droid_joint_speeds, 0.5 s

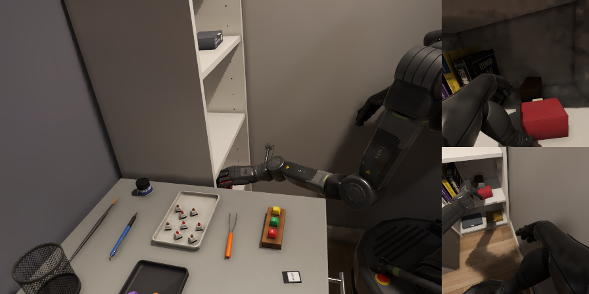R joints 15 -6 -39 144 3 -111 42, 304 43 315, -26 46 -85, 96 17 -21, 96, tips 15 -12 123, 21 106 124, 4 106 125, -13 107 122, -28 104 102. L joints 21 13 7 73 -54 -34 105, 590 467 93, 61 16 -77, -31 -85 -43, 85, tips 15 3 124, 21 -97 125, 4 -97 125, -12 -98 122, -28 -98 106. Torso joints 112. Camera -248 901 808, 77 -38 -51, -49 -87 -10

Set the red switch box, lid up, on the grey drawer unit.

[0.00, 0.00, 0.00, 0.00, 0.00, 0.00, 0.00, 0.00, 0.000, 0.000, 0.000, 0.000, 0.000, 0.000, 0.000, 0.000, 0.000, 0.000, 0.000, 0.000, 0.000, 0.000, 0.000, 0.19, 0.13, -0.07, -0.33, 0.41, 0.17, -0.21, 0.12, 0.000, 0.000, 0.000, 0.000, 0.000, 0.000, 0.000, 0.000, 0.000, 0.000, 0.000, 0.000, 0.000, 0.000, 0.000, 0.000]
